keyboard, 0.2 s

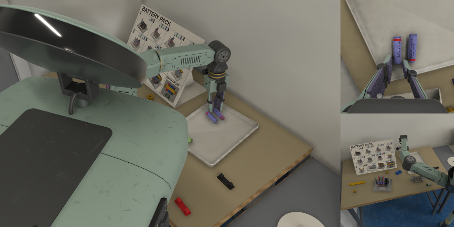R 182 897 1053, 3 100 -5, -89 0 -46, 25. Base. Camera 925, 0 67 75, 100 0 0

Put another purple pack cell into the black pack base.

> f2
